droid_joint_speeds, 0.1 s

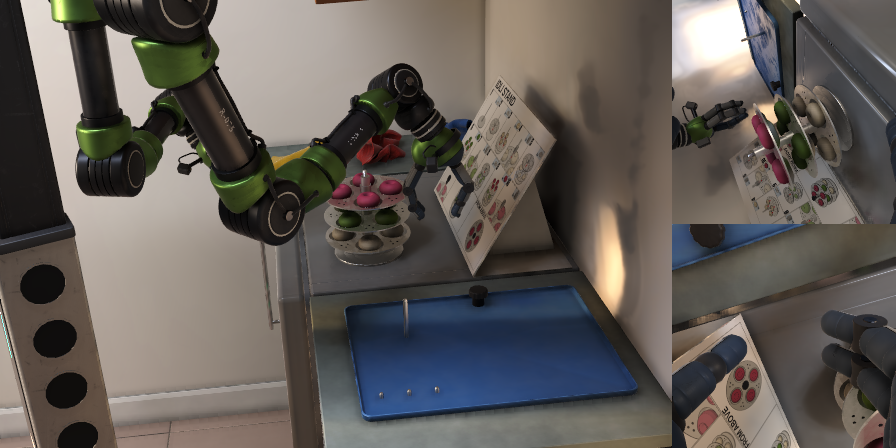R joints -22 16 96 -32 -88 -130, 576 -83 1010, -1 1 -100, -83 56 1, 46, tips 0 -32 146, 12 31 147, -12 31 147. L joints 52 -9 107 34 -106 -136, 345 299 986, 18 -92 -35, 30 39 -87, 126, tips 0 75 145, 12 -74 147, -12 -74 147. Torso joints 747. Base. Camera -230 -1378 1704, 38 82 -42, 89 -45 -7

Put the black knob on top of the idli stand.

[0.37, -0.11, -0.13, 0.18, 0.48, -0.30, 0.61, 0.000, 0.000, 0.000, 0.000, 0.000, 0.000, 0.000, 0.014, 0.000, 0.00, 0.00, 0.00, 0.00, 0.00, 0.00, 0.00, 0.000, 0.000, 0.000, 0.000, 0.000, 0.000, 0.000, 0.000, 0.000, 0.000, 0.000, 0.000, 0.00]
